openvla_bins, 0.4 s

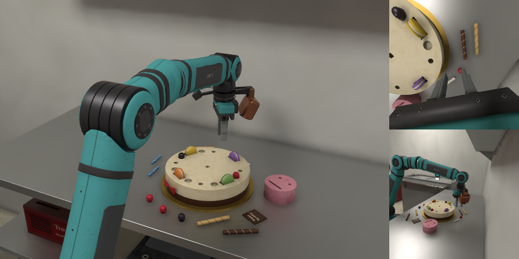R 90 15 1360, -1 90 43, -14 -42 89, 32. Camera 1489, 1 -91 -43

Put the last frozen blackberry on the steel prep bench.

74 123 83 129 89 109 74
